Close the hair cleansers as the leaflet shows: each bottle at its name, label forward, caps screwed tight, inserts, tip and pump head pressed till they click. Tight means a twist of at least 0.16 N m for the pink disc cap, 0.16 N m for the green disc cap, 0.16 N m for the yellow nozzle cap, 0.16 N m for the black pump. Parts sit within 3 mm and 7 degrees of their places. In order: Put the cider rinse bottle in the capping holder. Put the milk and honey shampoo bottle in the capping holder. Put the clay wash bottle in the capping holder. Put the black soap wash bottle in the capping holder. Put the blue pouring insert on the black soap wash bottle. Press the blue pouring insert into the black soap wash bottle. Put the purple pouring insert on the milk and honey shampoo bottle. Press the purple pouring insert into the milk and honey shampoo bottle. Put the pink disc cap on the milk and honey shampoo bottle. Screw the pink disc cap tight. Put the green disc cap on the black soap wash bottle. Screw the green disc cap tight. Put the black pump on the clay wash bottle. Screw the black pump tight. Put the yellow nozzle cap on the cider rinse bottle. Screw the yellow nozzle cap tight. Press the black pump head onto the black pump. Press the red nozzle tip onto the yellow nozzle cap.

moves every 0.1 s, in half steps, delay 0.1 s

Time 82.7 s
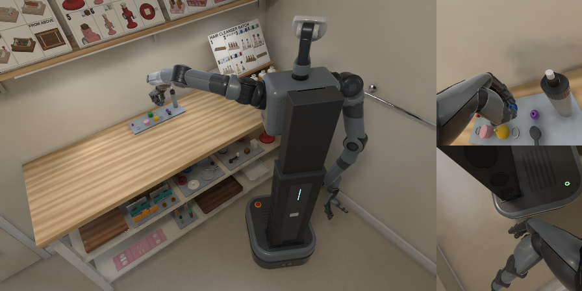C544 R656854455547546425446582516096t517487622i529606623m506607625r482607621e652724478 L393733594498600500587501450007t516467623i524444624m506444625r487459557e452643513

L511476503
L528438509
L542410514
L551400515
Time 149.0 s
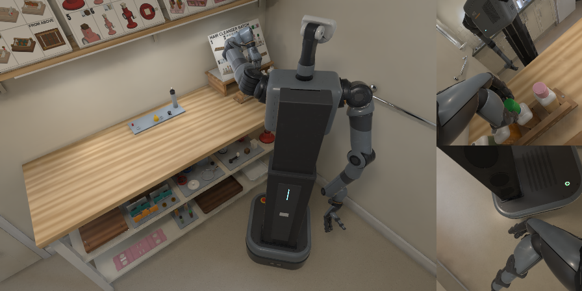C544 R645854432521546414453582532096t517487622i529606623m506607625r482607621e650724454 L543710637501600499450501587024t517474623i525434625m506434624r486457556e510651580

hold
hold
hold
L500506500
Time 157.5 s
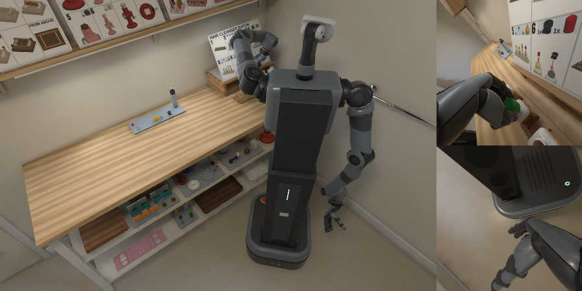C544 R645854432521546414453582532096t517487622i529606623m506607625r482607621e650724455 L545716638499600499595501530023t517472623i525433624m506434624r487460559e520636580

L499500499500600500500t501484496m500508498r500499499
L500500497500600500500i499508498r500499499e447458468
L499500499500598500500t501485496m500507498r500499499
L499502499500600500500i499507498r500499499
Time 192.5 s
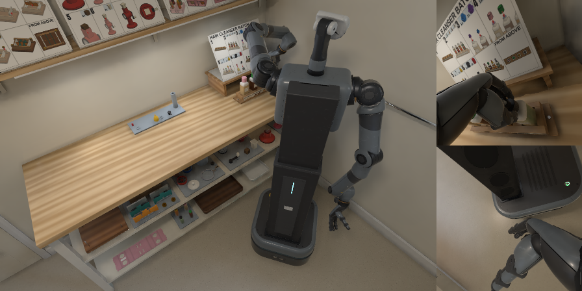C544 R652854433512546412457582537096t517487622i529606623m506607625r482607621e658724455 L578718661498600500586501450023t517473623i525433624m506434623r487460561e539634593

L499500499499604499500t502477493r500499498
L499500499499602499500t502479493i499512496r500499498
L497500500501596499500
L499500499501592499500t501481494i499511497m500509497r500499499
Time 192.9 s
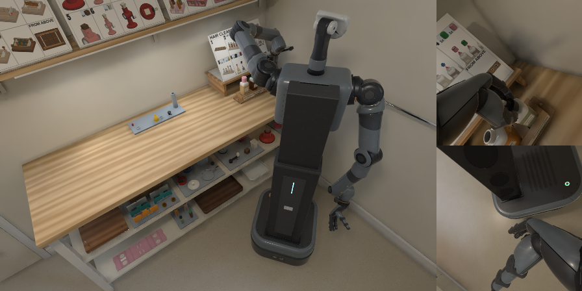C544 R652854433512546412457582537096t517487622i529606623m506607625r482607621e658724455 L578719660499600500518501402023t517473623i525433624m506434623r487459558e522629588

L499500499499582499500m500508497
L497500500499568499500r500498499
L497500503500544497500t501482495
L497500503500518497500
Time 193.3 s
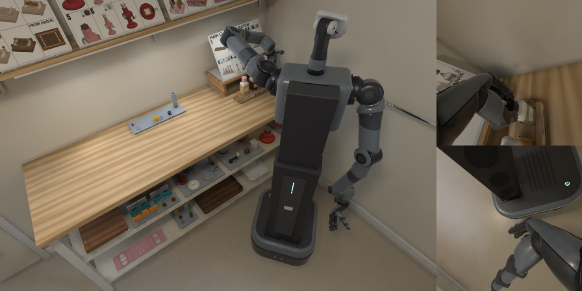C544 R652854433512546412457582537096t517487622i529606623m506607625r482607621e658724455 L578718660499600501467501406023t517473623i525433624m506434624r487458557e509633583

L499500501t501483495i499510497
Lt500489497i500507498m500505498
Lt500490498i500506499
Lt500495499i500503499m500502499
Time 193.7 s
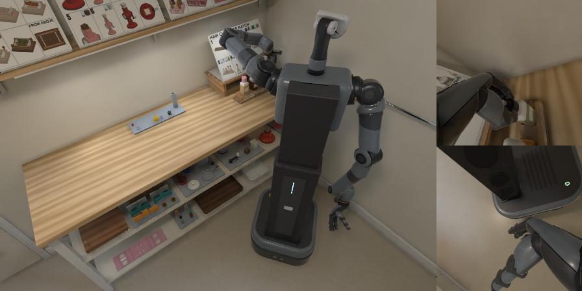C544 R652854433512546412457582537096t517487622i529606623m506607625r482607621e658724455 L578719660500600501459501409024t517474623i525433624m506434624r486457556e508635583

L500498500t500499500i500499500m500500501
Lt500501500m500499500
L501500499t500501500i500499500m500498500
L501500499499480501500t500502500i500498500
L501500499499450501500t500504500i500496500m500496500e537468509
L503500500500430500500t500507500i501492500m500492500r500502504
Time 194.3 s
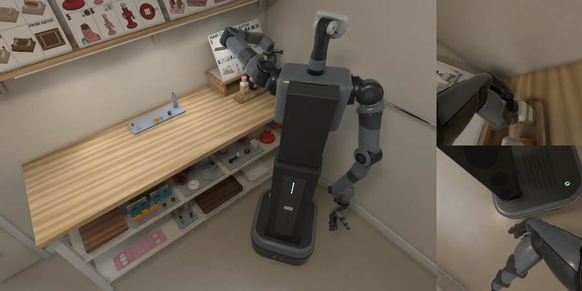C544 R652854433512546412457582537096t517487622i529606623m506607625r482607621e658724455 L578719660500600500469500405029t517476623i526430624m506431624r486457556e509634583

L503498500501418501500r500503506
L501498501501410501500i500497500r500502507
L499500504501404501500r500501506
L500500503500406503500r500500504
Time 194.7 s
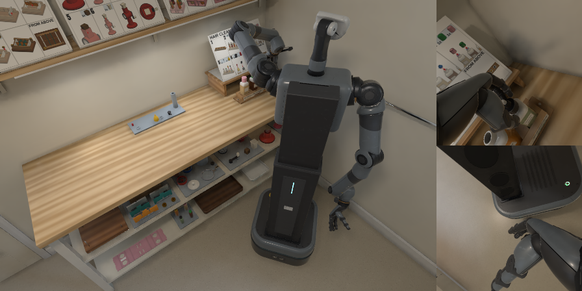C544 R652854433512546412457582537096t517487622i529606623m506607625r482607621e659725454 L578718660500600501530501405042t517482623i526423624m506424624r487460563e520628587

L501500501499406501500r500500503e583514528
L503500500499404501500
L500500500499404501500
L500502500499406501500
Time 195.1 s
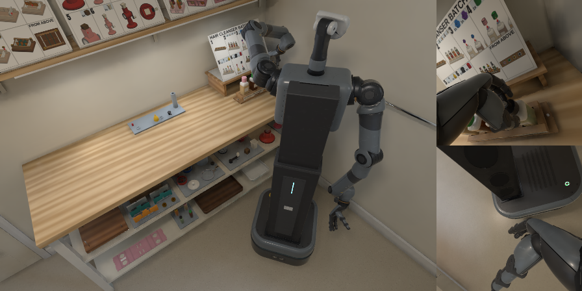C544 R652854433512546412457582537096t517487622i529606623m506607625r482607621e658724455 L578718661499600500585501447042t517483623i526424624m506424624r487460566e537631592

L500502500500408500500
L500502500500410500500
L500500500499424501500
L499500499499444501500
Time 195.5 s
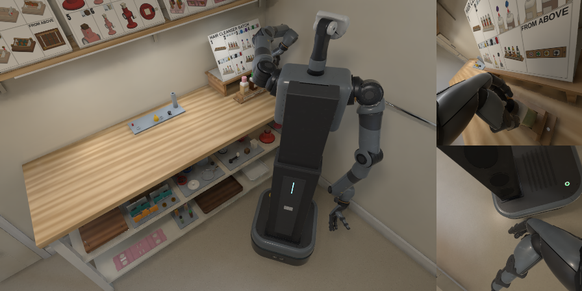C544 R652854433512546412457582537096t517487622i529606623m506607625r482607621e658724455 L578718661500600499599500512042t517483623i526424624m506424624r487460567e551643595

L499500499500470500500
hold
hold
hold
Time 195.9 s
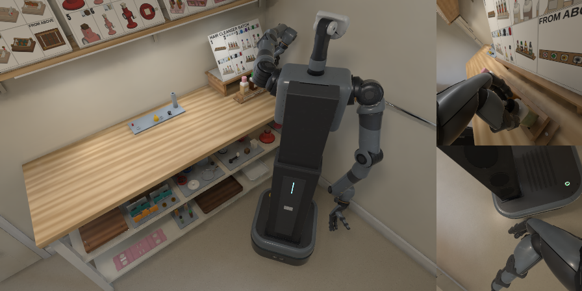C544 R652854433512546412457582537096t517487622i529606623m506607625r482607621e658724455 L577718661500600499595501531042t517483623i526424624m506424624r487460567e558650595

Lt500497500i500502500m500502500
Lt500491500i499508500m500508500
Lt500489500i499511500m500511500
Lt500496500i500501500m500501500
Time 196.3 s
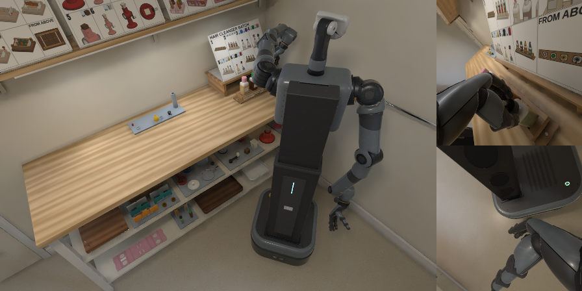C544 R652854433512546412457582537096t517487622i529606623m506607625r482607621e658724455 L577718661500600499595501531032t517477623i526429624m506428624r487460567e558650595

Lt501486496i500505498m500505498r500500498
Lt503473491i499511497m500510496r500500497
L500500500501508501500t504467486i499516495m500515494
L500500500501542501500t504470488i499516496r500500497
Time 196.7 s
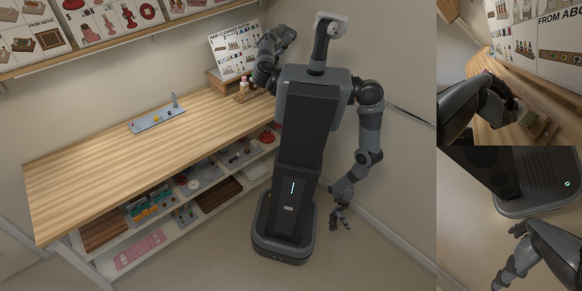C544 R652854433512546412457582537096t517487622i529606623m506607625r482607621e658724455 L577719661500600499595501530024t517471622i526431624m506431623r487460564e558650595

L500500500500576500500t504469487i498519495m500517494r500500497
L499500499500590500500
L497500497500594500500t503470488m500515495r500500497
L499502499499594499500t503472489i499516495m500514495
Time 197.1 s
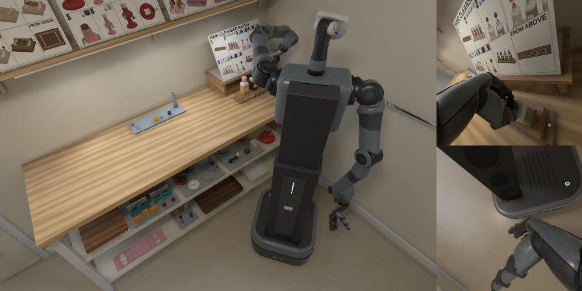C544 R652854433512546412457582537096t517487622i529606623m506607625r482607621e658724455 L578719661498600500597501476023t517471623i525432624m506432624r487460561e547639595

L499502499499592499500t502475491i499514496m500512496r500499497e432456480
L499502499500594500500t502477492i499513496m500510496
L499502499500594500500t501479494i499512497m500509497r500499498
L499502499500594500500t501481494i499511497r500499498
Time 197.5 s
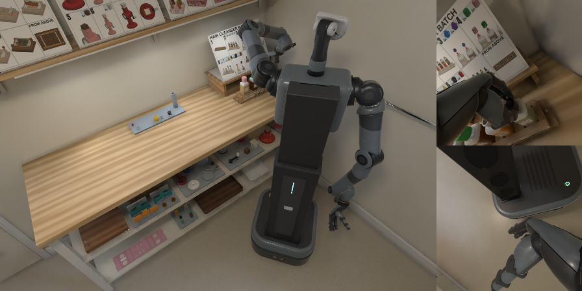C544 R652854433512546412457582537096t517487622i529606623m506607625r482607621e659725454 L578719660498600500558501419023t517471623i525432624m506432624r487459558e533630591

L499502499499592499500t501482494i499510497m500508497
L497502500499590499500r500499499
L497502500499586499500e439516478
L497502500500576500500t501479493i499512497m500509497
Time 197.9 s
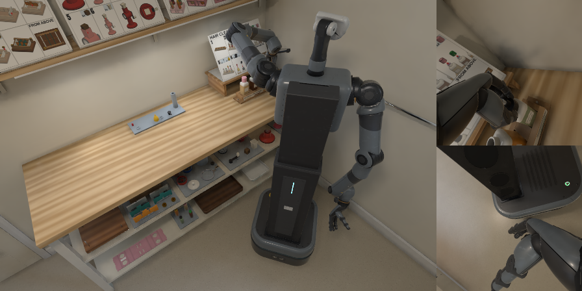C544 R652854433512546412457582537096t517487622i529606623m506607625r482607621e659725454 L578719660499600501494501400023t517472623i525432624m506432624r486457556e517629585

L497502503500558497500t501477493m500510497
L497502503500532497500t501477492m500510496
hold
hold
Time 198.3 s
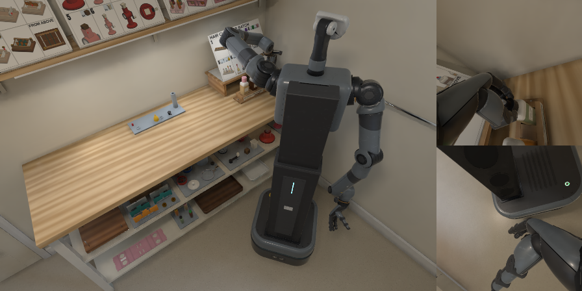C544 R652854433512546412457582537096t517487622i529606623m506607625r482607621e658725454 L578719660499600502459502409023t517472623i525432624m506432624r486457556e508634583

hold
L499500501t501489497i500506498m500505498
Lt501500500i500500501m500501500
L501500501t500501500i500499500m500499500
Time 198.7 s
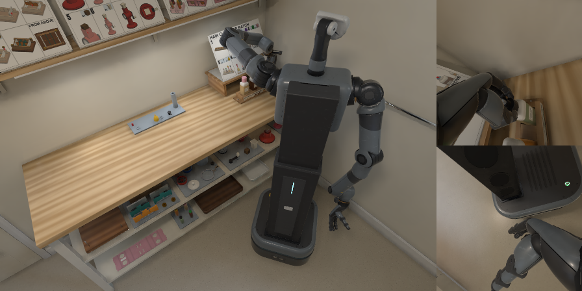C544 R652854433512546412457582537096t517487622i529606623m506607625r482607621e658725454 L578719660500600502459501409024t517472623i526431624m506432624r486457556e508634583

L503500500499496501500t499501500i500499500m500498500
L501502499499472501500t499501500i500498500m500498500
L500502500500446500500t500502500i500497500m500497500
L503500500500428500500t500508500i501493500m500494500r500501504
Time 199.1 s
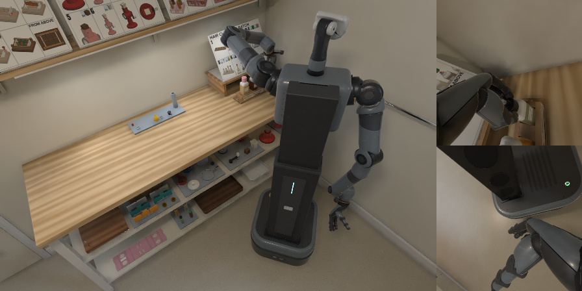C544 R652854433512546412457582537096t517487622i529606623m506607625r482607621e658725454 L578719660499600501472501404029t517475623i526429625m506430624r486457556e510632583

L504498501500416500500t500508500i500495500r500501505
L503498503501408501500t500506500i500498500r500500506e576484526
L500500503500404503500m500499501r500501506
L501498501500404503500
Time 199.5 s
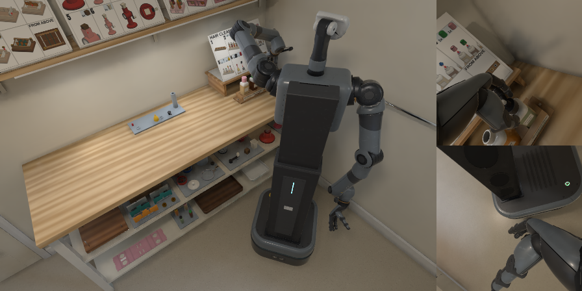C544 R652854433512546412457582537096t517487622i529606623m506607625r482607621e659725454 L578719660500600500526500403041t517482623i526424625m506424624r487458561e522628587

L501500501500404503500r500501504
L500500500499404501500r500501502
L501502499500404500500
L500502500500404500500
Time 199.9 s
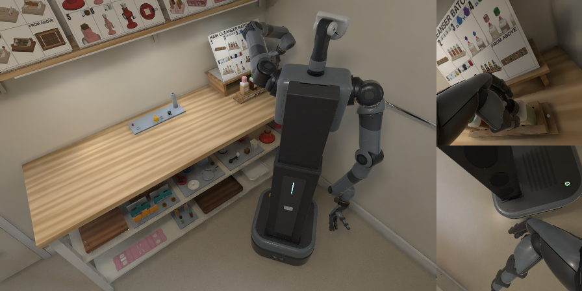C544 R652854433512546412457582537096t517487622i529606623m506607625r482607621e659725454 L578719661499600500588500452042t517483623i526424625m506424625r487460567e538632593

L501500501499406501500
L500500500499412501500
L501500499500426500500
L500500500500448500500
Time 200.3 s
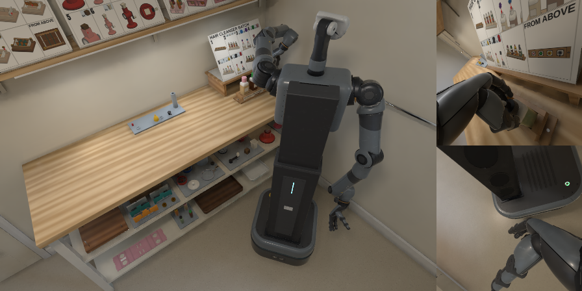C544 R652854433512546412457582537096t517487622i529606623m506607625r482607621e659725454 L578719661499600499598501517042t517483623i526424625m506424625r487460567e553645595

L499500499500474500500
hold
hold
hold
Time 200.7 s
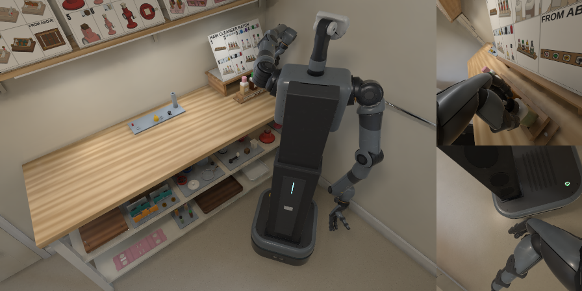C544 R652854433512546412457582537096t517487622i529606623m506607625r482607621e659725454 L578719661500600499594501535042t517483623i526424625m506424625r487460567e559651595

hold
Lt500499500i500502500m500502500
Lt500493500i499507500m500508500
Lt500492501i499508500
Lt500492499i500503499m500504498r500500499
Lt500501500i500501500m500502500r500499500
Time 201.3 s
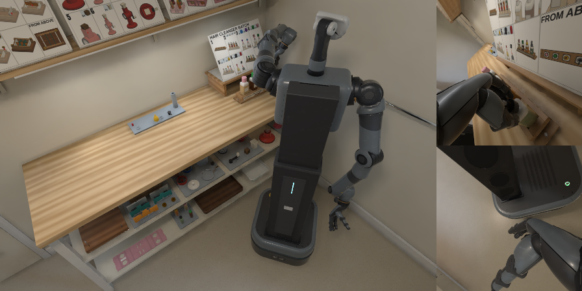C544 R652854433512546412457582537096t517487622i529606623m506607625r482607621e659725454 L577719661500600499594501534031t517478623i526430625m506430625r487460567e559651595

Lt500498500i500501500m500501500
Lt501484496i499509498m500508498r500500499
Lt503470491i499515496m500514495r500500497
L500500500500502500500t504467487i499517495m500516493
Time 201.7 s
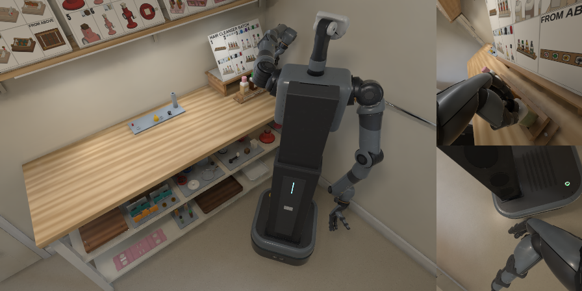C544 R652854433512546412457582537096t517487622i529606623m506607625r482607621e659725454 L577719661500600499594501534025t517474623i525432624m506433624r487459566e559651595

L499500501500530500500t503470488i499516495m500515494r500500497
L499500501500566500500t503472489r500500497
L499500499500586500500t502475491i499515496m500513495
L497500497500594500500t502477493i499513497m500512496r500500497e435428491
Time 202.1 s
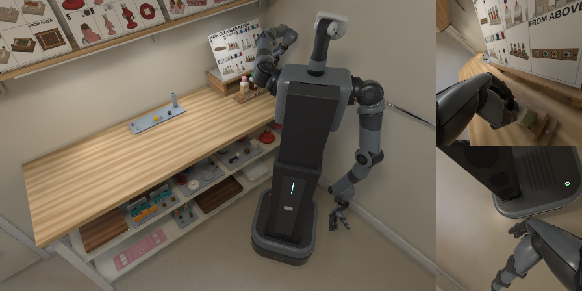C544 R652854433512546412457582537096t517487622i529606623m506607625r482607621e659725454 L578719661499600499599501511022t517472623i525433624m506434624r487459562e553645595

L499500499500596500500t502479493i499512497m500511496
L499500499500594500500t502481494i499510497m500509497r500499497
L499500499500594500500t500483495i499509497m500508497
L497500500500594500500t498485496m500506498r500499498
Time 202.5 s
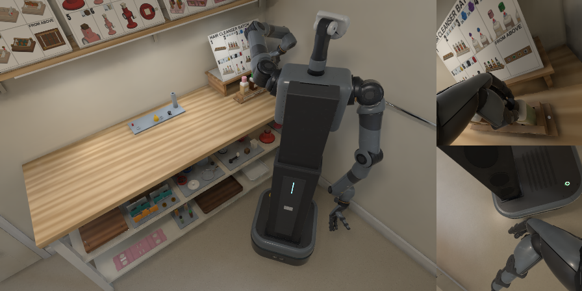C544 R652854433512546412457582537096t517487622i529606623m506607625r482607621e658724455 L578719661498600500583501444023t520473623i525433625m506435624r487459559e539632593

L499500501499594499500t495484496r500499498
L500500503499596499500i499511497
L500500500500592500500t495483495r500499499
L500500500500590497500e435510474
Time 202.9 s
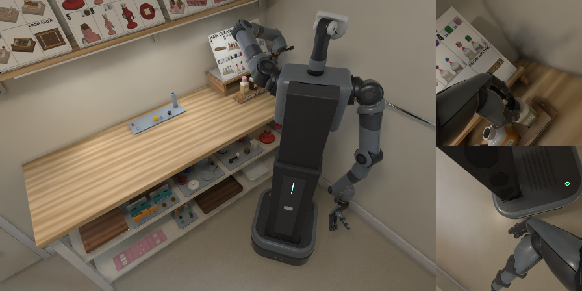C544 R652854433512546412457582537096t517487622i529606623m506607625r482607621e658724455 L577719660498600500527501404023t520474624i525432624m506437623r486458556e522628588

L503502500500582497500i499512497m500501499
L500502500500570500500t502487496i499513497m500503499
L501502499499548499500t504492498i499512498m500502500
L503502497499524499500t503494499i499511498
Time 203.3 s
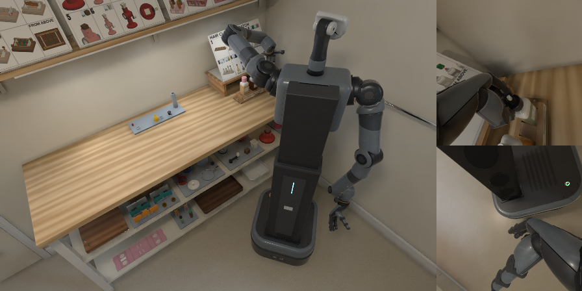C544 R652854433512546412457582537096t517487622i529606623m506607625r482607621e659725454 L577719660499600502469501405014t514466621i525432624m506440622r486457556e510632583

Lt503494499i499509498m500499501
Lt503497500i499507499m500498501
L507504493t502500500i500506499m500497501
L507504493t501500500i500503499m500499500
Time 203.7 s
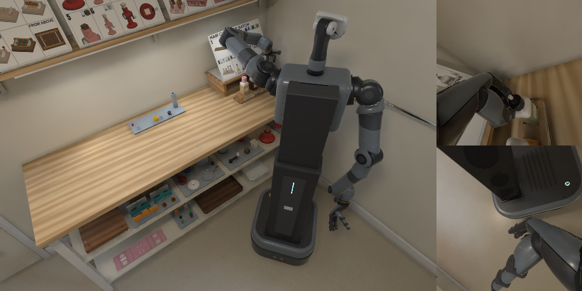C544 R652854433512546412457582537096t517487622i529606623m506607625r482607621e659725454 L576719661499600502459502409012t515465622i525432625m506441623r486457556e508634582

L507502493t500499500i500501500m500502500
Lt500500499i500499500m500501500
Lt500501500i500499500m500499500
Lt501502500i500499500m500497500
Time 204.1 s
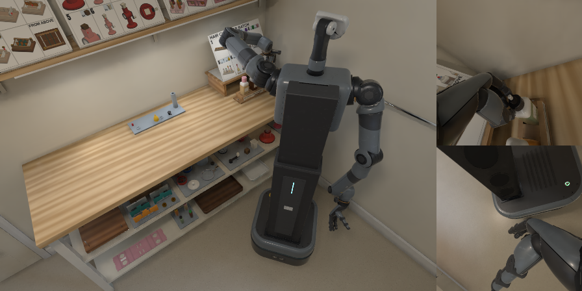C544 R652854433512546412457582537096t517487622i529606623m506607625r482607621e659725454 L577719661499600502459502409014t514466622i526430625m506441623r486457556e508634582

Lt501503500i500499499m500497499
Lt502511501i501493499m500488501r500501504
Lt503515501i501492499m500487501r500503506
Lm500489502r500502507
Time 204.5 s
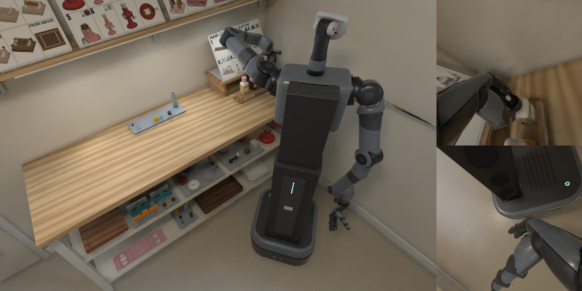C544 R652854433511546412457582537096t517487622i529606623m506607625r482607621e658725454 L577719660499600501458501409023t515471622i526427625m506436623r486457557e508634583

Lt501506501i500499500m500494501r500501506
L497500500t500501501i500503501r500500504
Li500503500r500500503
L500498500i500502500
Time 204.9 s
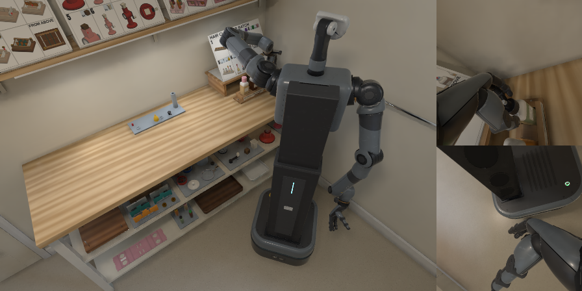C544 R652854433511546412457582537096t517487622i529606623m506607625r482607621e658725454 L577719660499600501459501409043t517483623i526422625m506424624r487460565e508634583

L503498500
L506500500
L506504500500488500500
L504504499500462500500
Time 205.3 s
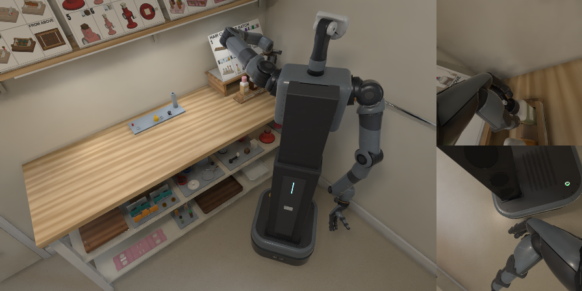C544 R652854433512546412457582537096t517487622i529606623m506607625r482607621e659725454 L578719660499600501459501409042t517482624i526424625m506424624r487460566e509634583

L503500500500440500500
L501496501500428500500
L501498501501424501500
L501500501501434501500e556484517
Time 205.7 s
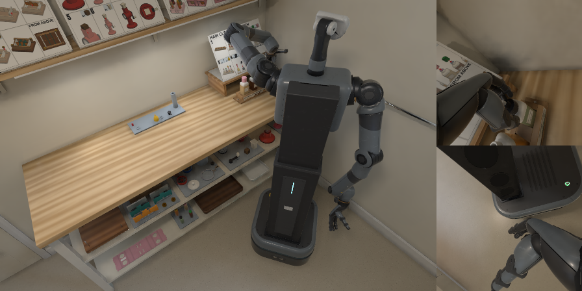C544 R652854433512546412457582537096t517487622i529606623m506607625r482607621e659725454 L578719660500600501489500401042t517482624i526424625m506424624r487460566e516629585

L501500501501448501500
L500500500500470503500
hold
hold
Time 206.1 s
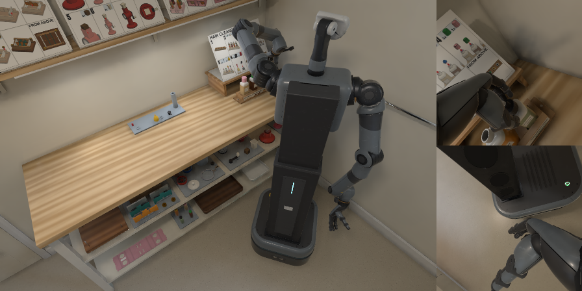C544 R652854433512546412457582537096t517487622i529606623m506607625r482607621e659725454 L578719661499600501533501406042t517482624i526424625m506424624r487460566e525627588

L499498499500500500500t500497500i500503500m500502500
Lt500491500i499508500m500508500
L500500500t500498500i500503500m500502500
Lt501489498i500505499m500505499r500500499
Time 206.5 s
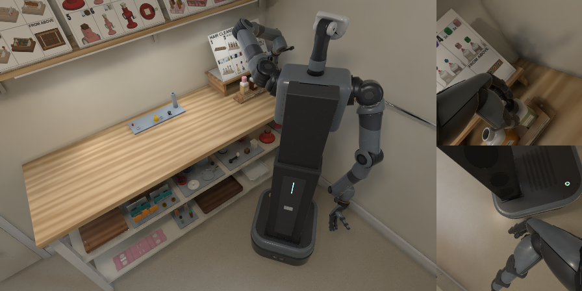C544 R652854433512546412457582537096t517487622i529606623m506607625r482607621e659725454 L578719660499600501534501406036t517479624i526427625m506427624r487460566e525627588

Lt500498500i500502500m500502500r500500501
Lt500496500i500504500m500504500
Lt500499500i500500501m500500501
Lt501484496i500506499m500506498r500500498
